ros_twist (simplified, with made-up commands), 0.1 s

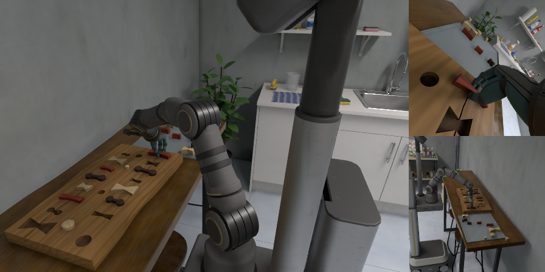R 421 -359 50, 2 -3 -100, -15 -99 3, 9, tips 12 29 104, 20 50 106, 6 51 105. Base. Camera -14 495 580, 25 -87 -43, -96 -28 1

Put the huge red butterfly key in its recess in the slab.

twist: {linear: {x: -0.007, y: -0.018, z: 0.059}, angular: {x: 0.13, y: 0.15, z: 0.00}}
gripper: {position: 0.013}
thumb: {thumb_x: 0.000, thumb_y: -0.012, thumb_z: 0.000}
index: {index_x: 0.000, index_y: 0.000, index_z: 0.000}
middle: {middle_x: 0.000, middle_y: 0.000, middle_z: 0.000}
cmd_vel: {linear: {x: 0.000, y: 0.000}, angular: {z: 0.00}}
